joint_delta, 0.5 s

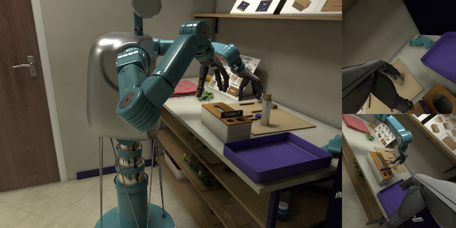R joints 23 73 24 135 102 -94 7, 338 -314 1123, 0 0 -100, 77 64 0, 96, tips 15 -12 123, 21 106 124, 4 106 125. L joints 97 5 -89 83 52 -92 90, 561 -17 1010, 0 0 -100, -97 -23 0, 74, tips 15 -2 125, 21 -91 126, 4 -91 125. Torso joints 303. Base. Camera 187 -1226 1375, 1 94 -34, 100 -2 0

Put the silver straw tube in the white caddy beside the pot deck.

R502502500499502500500500t500500500i500500500m500500500 L515547551309521615258501t500500500i500500500m500500500 B500500500
